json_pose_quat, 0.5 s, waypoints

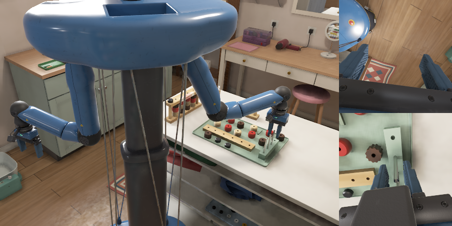R 57 -687 902, 0 -2 -100, -77 -64 1, 30. L 219 472 882, 0 0 -100, 64 77 0, 94. Base. Camera -1007 152 1768, 82 -23 -52, -26 -97 2
{"right": {"position": [0.057, -0.687, 0.902], "rotation": [0.008, 0.906, -0.423, 0.002], "gripper": 0.030}, "left": {"position": [0.219, 0.472, 0.882], "rotation": [0.001, 0.343, 0.939, 0.000], "gripper": 0.094}, "base": [0.000, 0.000, 0.000]}

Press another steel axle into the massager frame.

{"right": {"position": [0.057, -0.687, 0.886], "rotation": [0.002, 0.904, -0.427, 0.000]}, "left": {"position": [0.219, 0.471, 0.882]}}
